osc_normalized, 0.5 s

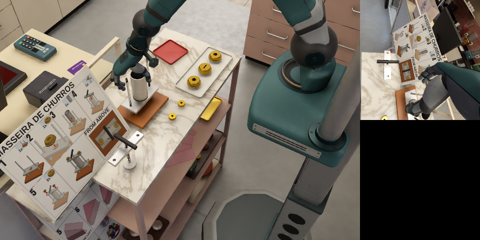R 514 178 282, -15 -25 -96, 78 56 -27, 70, tips 15 5 124, 21 89 125, 4 89 125. Base. Camera -27 812 1135, 32 -53 -78, -86 -51 0

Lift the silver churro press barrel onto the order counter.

[0.190, -0.341, -0.014, 0.163, -0.148, -0.439, -0.59, 0.000, -0.012, 0.000, 0.000, 0.017, 0.000, 0.000, 0.014, 0.000, 0.000, 0.000, 0.000]
